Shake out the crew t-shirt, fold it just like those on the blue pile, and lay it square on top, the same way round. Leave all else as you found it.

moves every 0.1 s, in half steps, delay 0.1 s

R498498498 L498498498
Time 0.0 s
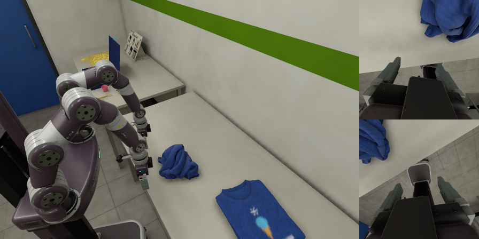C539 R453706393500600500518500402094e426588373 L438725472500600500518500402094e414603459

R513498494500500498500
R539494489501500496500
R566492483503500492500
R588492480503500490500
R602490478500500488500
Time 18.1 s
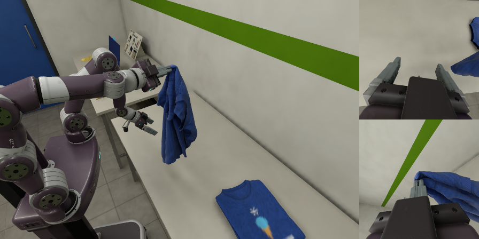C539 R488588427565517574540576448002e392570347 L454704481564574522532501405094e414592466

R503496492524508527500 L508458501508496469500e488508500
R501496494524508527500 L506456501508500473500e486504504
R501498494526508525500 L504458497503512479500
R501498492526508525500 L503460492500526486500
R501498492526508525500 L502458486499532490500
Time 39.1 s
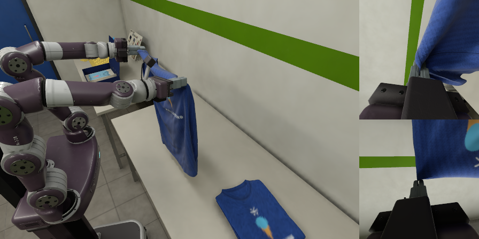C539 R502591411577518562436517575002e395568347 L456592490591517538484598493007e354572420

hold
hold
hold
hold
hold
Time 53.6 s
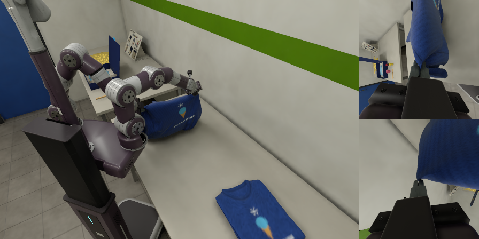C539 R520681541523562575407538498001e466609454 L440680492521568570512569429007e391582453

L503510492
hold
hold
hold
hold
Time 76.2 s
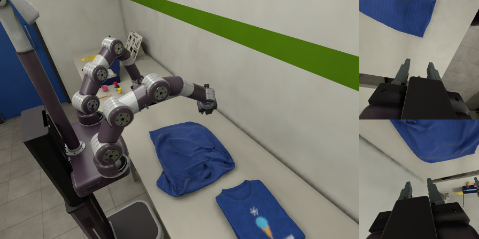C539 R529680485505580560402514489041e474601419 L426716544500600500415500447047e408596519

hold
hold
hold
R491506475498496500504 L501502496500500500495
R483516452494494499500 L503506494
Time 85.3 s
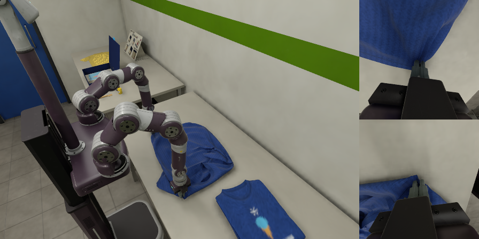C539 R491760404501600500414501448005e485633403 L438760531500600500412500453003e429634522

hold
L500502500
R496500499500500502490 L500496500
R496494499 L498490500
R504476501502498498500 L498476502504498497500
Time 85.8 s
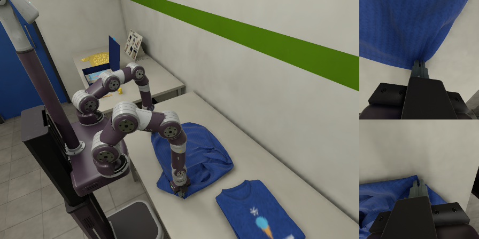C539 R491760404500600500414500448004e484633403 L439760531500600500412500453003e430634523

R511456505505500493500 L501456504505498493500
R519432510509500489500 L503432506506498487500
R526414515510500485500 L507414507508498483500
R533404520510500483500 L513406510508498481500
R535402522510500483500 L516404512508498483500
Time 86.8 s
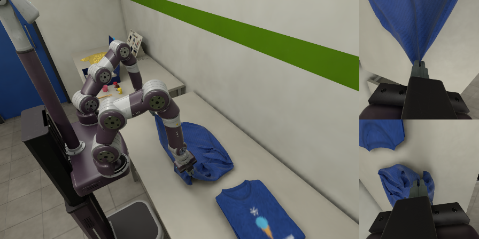C539 R506719413524596515418529451004e476598400 L445719537525596515417529452003e418599515

R540404525511500480500 L522408517511500478500
R542404525513500478500 L525408519511498478500
R542404525513498478500 L527406521511498478500
R542402525515498478500 L529404520513500478500
R542402527515500478500 L529404520513500478500
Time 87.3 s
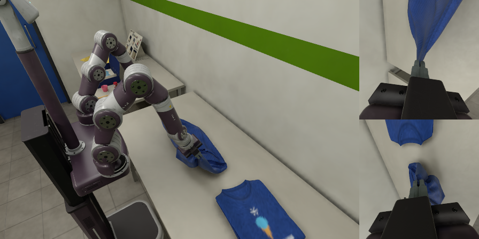C539 R517694419541588525425548454004e464583398 L452695542542587525425549455003e407584505

R544402526513500476500 L531404522513500478500
R546402528513500476500 L533404522511500478500
R546404526515500478500 L535404523511500476500
R546404526515500478500 L533402524513500476500
R548404524513500476500 L533402524513498476500
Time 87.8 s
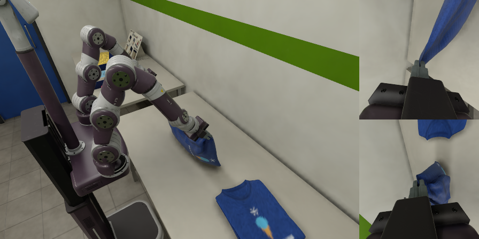C539 R528670426557574535436567462004e453574396 L461670548558574535437567462003e397575495

R546402524513500476500 L535402523513498476500
R543400522515500476500 L533402524515500476500
R543398522515500476500 L533400524515500476500
R543398522515500474500 L533400524515500476500
R543398522515500474500 L535400523515500476500
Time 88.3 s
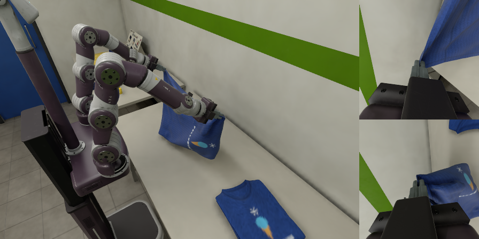C539 R541645433571556543452583471004e446571395 L470644554571555543453583471003e391572488

R541398523517500474500 L535400523515500476500
R539398523517500474500 L537398523515500474500
R539400523515500474500 L537398523517500474500
R541400523515500474500 L535400523517500474500
R535418520513500478500 L531418518513500478500
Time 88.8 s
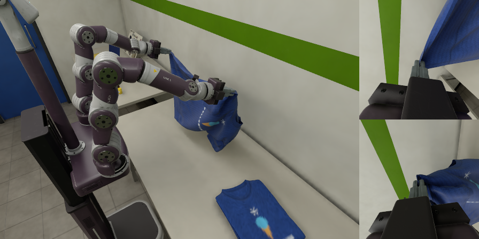C539 R552619440581533549472594483004e444570395 L480619561581532549473595483003e390571487

R524442515512500482500 L522440513510500483500
R511466509507500489500 L511464507507500489500
hold
hold
hold
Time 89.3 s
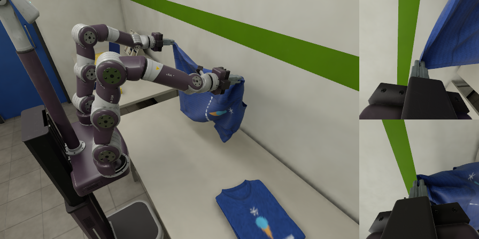C539 R557608443584521551482598489004e446571396 L485608563584521551483598489003e391571487

hold
hold
R500498498502500498500
R497498496
hold
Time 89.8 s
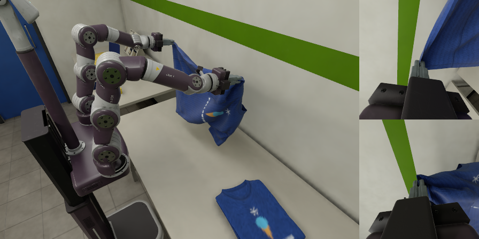C539 R557609443584521551482598489004e446571396 L485608563584521551483598489003e391571487

R497498496
hold
hold
hold
hold
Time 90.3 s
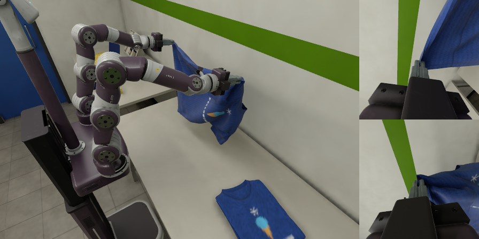C539 R557609443584521551482598489004e446571396 L485608563584521551483598489003e391571487

hold
hold
hold
hold
hold
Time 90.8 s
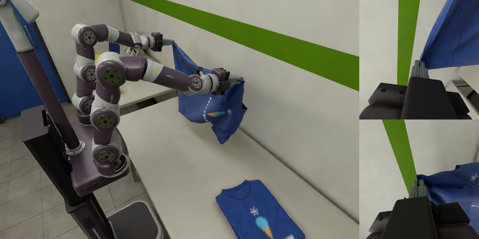C539 R557609443584521551482598489004e446571396 L485608563584521551483598489003e391571487

hold
hold
hold
hold
hold
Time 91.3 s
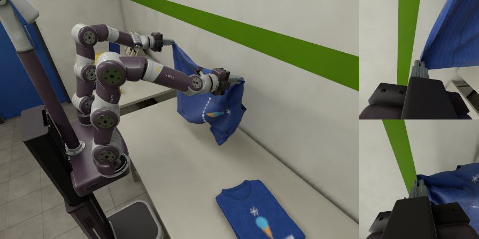C539 R557609443584521551482598489004e446571396 L485608563584521551483598489003e391571487

hold
hold
hold
hold
hold
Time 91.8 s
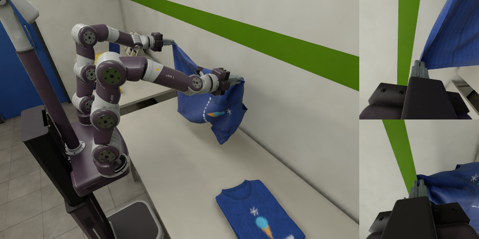C539 R557609443584521551482598489004e446571396 L485608563584521551483598489003e391571487

hold
hold
hold
hold
hold
hold
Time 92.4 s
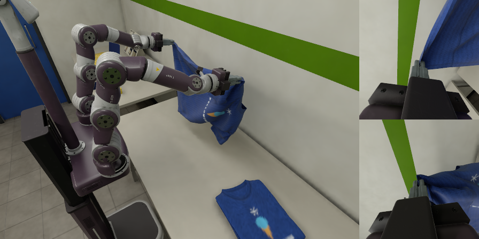C539 R557609443584521551482598489004e446571396 L485608563584521551483598489003e391571487

hold
hold
hold
hold
R483516492495502505500 L485518492499498506500
R470538484489504510500 L471540482496496513500
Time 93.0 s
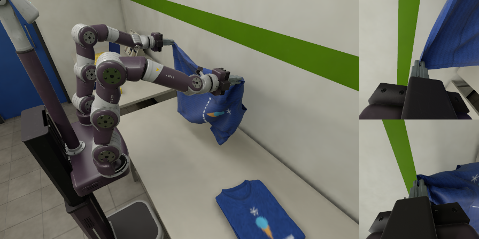C539 R557609443584521551482598489004e446571396 L485608563584521551483598489003e391571487

R454558474486504514500 L456562472495496521500
R445574469482506519500 L449578466493494525500
R443586467479506521500 L447588465494494527500
R447590469477506521500 L447590467492494529500
R447590469479506521500 L447590469492494529500
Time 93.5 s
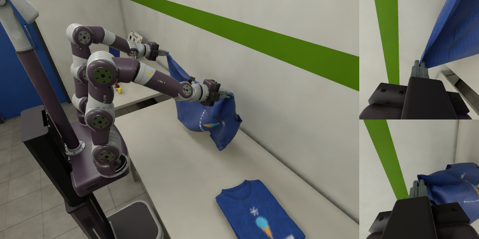C539 R546625436582538543469592477004e440570394 L474625557576537553466593483003e387570483

R445588469479508521500 L448590471492494529500
R441588468479508521500 L443588469492494529500
R441588468479506521500 L441584468492494529500
R443588465481504523500 L441584464489496526500e500508498
R445586467485502524500 L443584463485498522500e500508502
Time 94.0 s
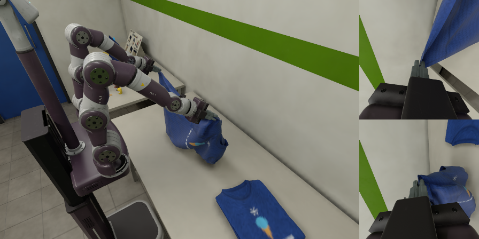C539 R532649428575559529452579463004e438570394 L460649549561559553445579474003e387570482

R445586467489500526500 L441582464483498522500e503508508
R443584465491500525500 L441580466483498522500e508506513
R443586463489502526500 L441584468483498520500
R443586465489502524500 L441586468483500520500
R447586467489500526500 L445588469483500520500
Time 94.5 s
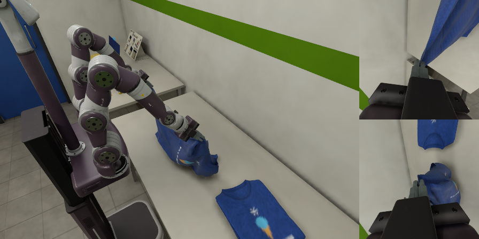C539 R517672419560577521436563456004e441573395 L446671539547577544432563463003e389572484

R452588470489500526500 L450590474483500522500
R463592479488502528500 L461594479481498525500
R478594487488502528500e584538523 L476596485481498523500
R497594496491500523500 L495594495484500518500
R515594504494500519500 L513590504486500514500
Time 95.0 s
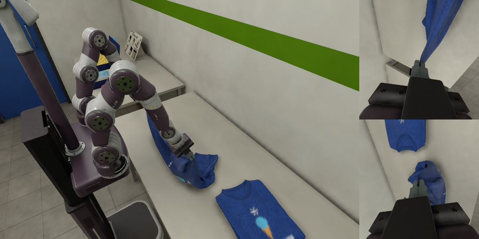C539 R507696413540591512423541451004e457580399 L435696533530590530421541454003e400579497

R526590513496500515500 L526586513487500512500
R533582518498500514500 L533580520489500510500
R539576523498500514500 L542578527491500509500
R542570527498500512500 L544574528491500509500
R537552523499500508500 L540558525493500505500
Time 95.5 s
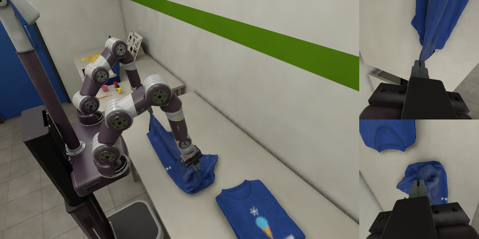C539 R514720417525596508418526449004e479598406 L442719537519596519417526450003e417597512

R533532518501500504500e541532517 L531542520496500501500e520552515
R528522516e539524517 L524534515498500500500e511544507
R526522515e532526516 L522534515e508546503
R520518511500500500500e522522511 L535544522e504528501
R511508507e511514505 L548554530502500498500e528570512
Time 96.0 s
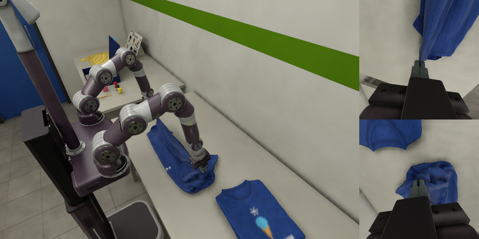C539 R523730422521598507417521449004e489608411 L450733543516598515416521449003e423611517

Re502504502 L537542521e524552511
L515516508
hold
L498496498
hold
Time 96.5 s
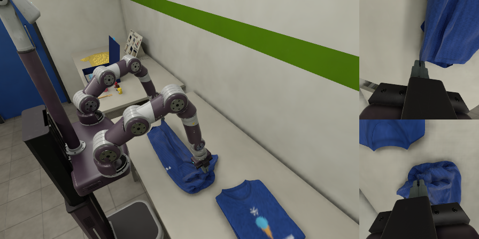C539 R524732423521598507417521449004e490610411 L457741547516598515417522449003e427621519

hold
hold
L500498500
hold
hold
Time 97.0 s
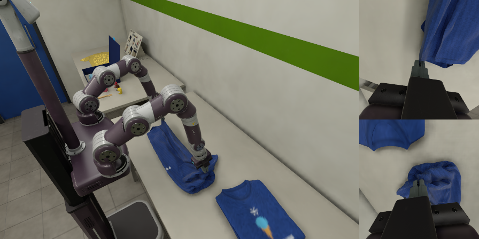C539 R524732423521598507417521449004e490610411 L458741547516597515417522449003e427621519

hold
hold
L513518506498500502500
L526536511495500505500
L532544514495500505500
L534544512495500505500
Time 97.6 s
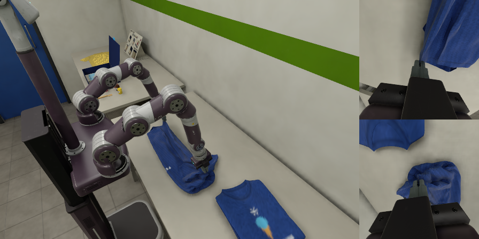C539 R524732423521598507417521449004e490610411 L461746549514598513416519449003e429626519

L534544512495502505500
L532542512494502503500
L521526507
L508508503500500500500
hold
